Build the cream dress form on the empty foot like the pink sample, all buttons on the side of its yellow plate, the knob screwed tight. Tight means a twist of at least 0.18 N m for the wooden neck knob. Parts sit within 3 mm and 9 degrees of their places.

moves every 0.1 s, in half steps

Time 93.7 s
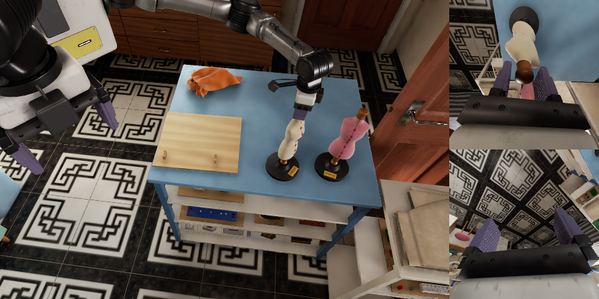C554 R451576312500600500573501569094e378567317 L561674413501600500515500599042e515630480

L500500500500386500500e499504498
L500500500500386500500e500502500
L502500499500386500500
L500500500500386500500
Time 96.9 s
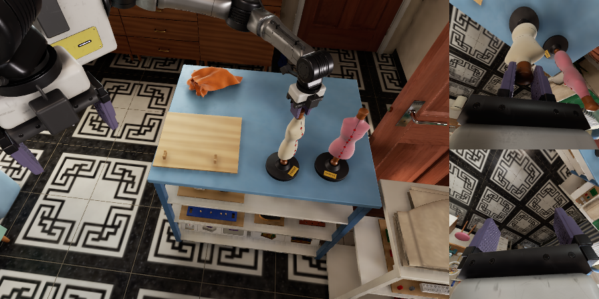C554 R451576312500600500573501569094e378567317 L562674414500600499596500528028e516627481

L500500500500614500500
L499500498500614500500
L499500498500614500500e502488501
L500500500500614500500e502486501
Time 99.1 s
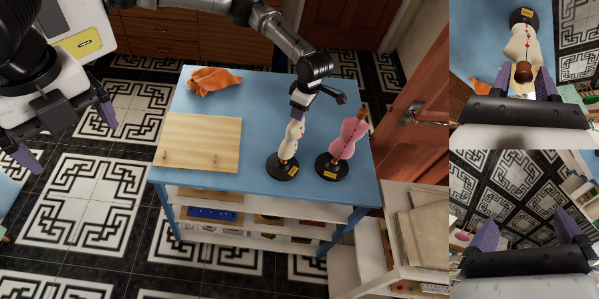C554 R451576312500600500573501569094e378567317 L562674413500600501452501412042e516623481

L500500500500386500500
L500500500500384500500e499502502
L500500500500384500500e499500502
L501498502500386500500e499502502
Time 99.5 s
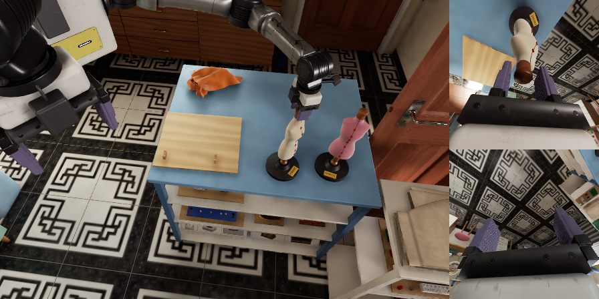C554 R451576312500600500573501569094e378567317 L562674413499600500532500405042e516624481

L500500500500386500500e498506501
L500500500500386500500e498506501
L500500500500386500500e498506499
L500500500500386500500e498506499
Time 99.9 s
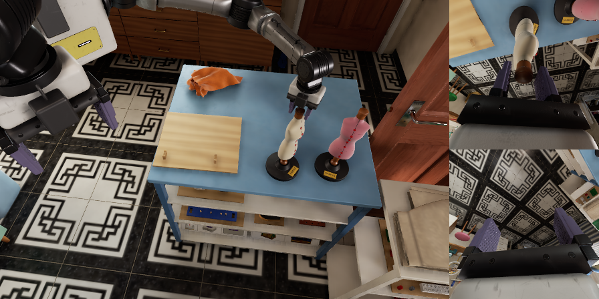C554 R451576312500600500573501569094e378567317 L562674413499600499591500458042e516625481

L500502500500384500500e499508498
L500502500500386500500e500508500
L501500502500386500500e498508501
L500498500500386500500e498506499
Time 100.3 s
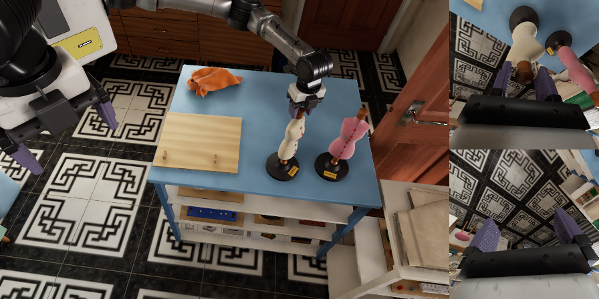C554 R451576312500600500573501569094e378567317 L562674414500600499593500538042e516627481

L500500500500386500500e498506499
L500502500500386500500e499508498
L500500500500386500500
L499500498500386500500
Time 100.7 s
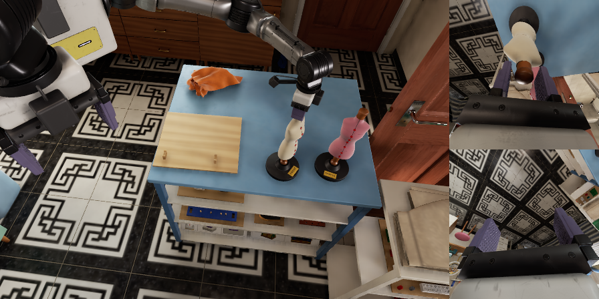C554 R451577312500600500573501569094e378567317 L561674414501600500536500593042e515629481

L499500498500386500500
L500502500500386500500
L501500502500384500500
L500500500500386500500e498504501
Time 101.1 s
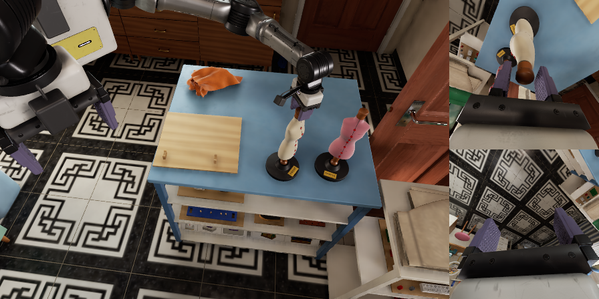C554 R451576312500600500573501569094e378567317 L561674413501600500457500590042e515631480

L500500500500386500500
L500498500500386500500
L500500500500386500500
L500500500500388500500
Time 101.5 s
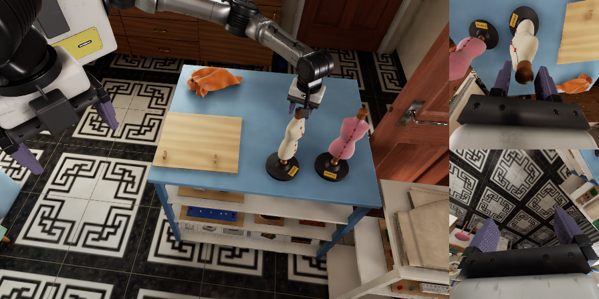C554 R451576312500600500573501569094e378567317 L561674413500600501405500530042e514633479

L500502500500396500475
L500500500499430498500
L498500501499470498500e501498502
Le501494502
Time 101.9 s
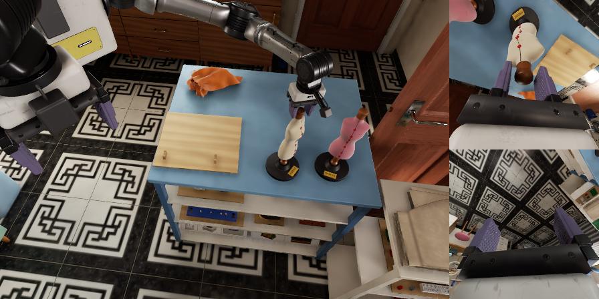C554 R451576312500600500573501569094e378567317 L561674413500600501402501480036e514635479

hold
hold
L500502500500500500500
hold
hold
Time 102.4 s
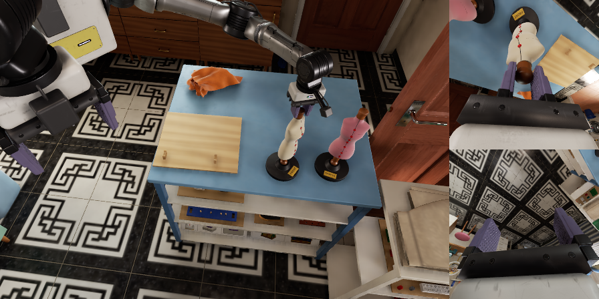C554 R451576312500600500573501569094e378567317 L561674413500600501402501479028e513634479

L499502498500546500500
L499502498500590500500
L500502500500612500500
L501502502500614500500
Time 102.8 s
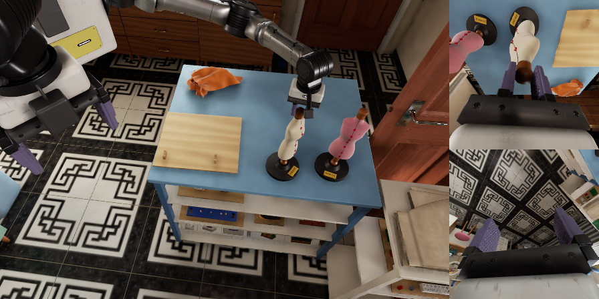C554 R451576312500600500573501569094e378567317 L561674413501600500408500539028e514633479

L500502500500616500500e505486505
L500502500500616500500e505484505
L500502500500614500500
L500502500500614500500
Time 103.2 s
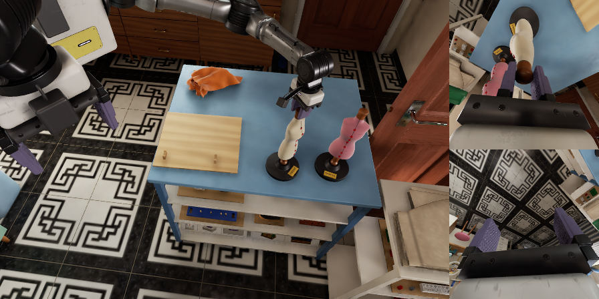C554 R451576312500600500573501569094e378567317 L561674413501600500465500594028e515630480

L500502500500614500500
L500502500500614500500
L500502500500614500500
L499502498500614500500
